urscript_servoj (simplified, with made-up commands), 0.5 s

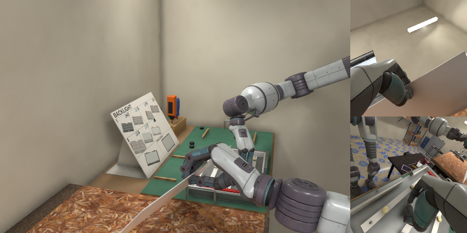R joints 66 40 -75 100 89 -71 -60, 555 -67 23, 5 -11 -99, -38 92 -12, 0, tips 24 43 133, 27 71 136, 8 56 79. L joints -9 49 22 109 134 -13 -79, 622 520 252, 84 -22 -50, -48 12 -87, 0, tips 22 -46 152, 29 -62 153, 7 -64 153. Torso joints 554. Base. Camera 444 1195 599, 30 -91 -28, -95 -31 -1
right: servoj([1.1541, 0.7003, -1.3029, 1.7498, 1.5582, -1.2336, -1.0533])
right: rq_move(255)
right: set_thumb([0.024, 0.043, 0.133])
right: set_index([0.027, 0.071, 0.136])
right: set_middle([0.008, 0.056, 0.079])
left: servoj([-0.1650, 0.8631, 0.3867, 1.9096, 2.3446, -0.2333, -1.3819])
left: rq_move(255)
left: set_thumb([0.022, -0.046, 0.152])
left: set_index([0.029, -0.062, 0.153])
left: set_middle([0.007, -0.064, 0.153])
set_torso([0.554])
set_base([0.000, 0.000, 0.0000])

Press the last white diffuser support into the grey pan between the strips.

right: servoj([1.1467, 0.6982, -1.3038, 1.7413, 1.5527, -1.2277, -1.0620])
right: set_thumb([0.025, 0.049, 0.131])
right: set_index([0.028, 0.065, 0.133])
right: set_middle([0.008, 0.055, 0.079])
left: servoj([-0.1610, 0.8603, 0.3865, 1.9093, 2.3445, -0.2345, -1.3838])
left: set_thumb([0.027, -0.071, 0.142])
left: set_index([0.029, -0.041, 0.142])
left: set_middle([0.006, -0.055, 0.149])
set_base([0.000, 0.000, 0.0001])
